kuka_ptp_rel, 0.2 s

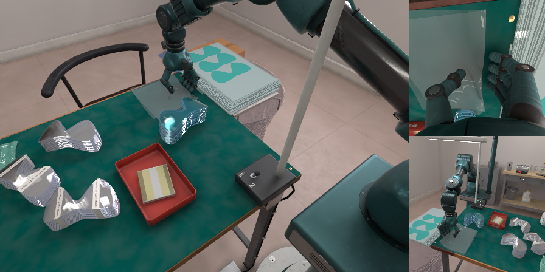R joints -9 59 66 0 55 103, 738 118 19, 0 0 -100, -7 -100 0, 42, tips 0 -31 144, 35 29 146, 12 29 146, -12 29 147, -35 29 147. Camera 52 489 559, 57 -40 -72, -58 -82 -1

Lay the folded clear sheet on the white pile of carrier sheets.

PTP_REL {A1 -0.12, A2 0.32, A3 -0.54, A4 0.54, A5 0.61, A6 -0.33}
GRIP(42.7)
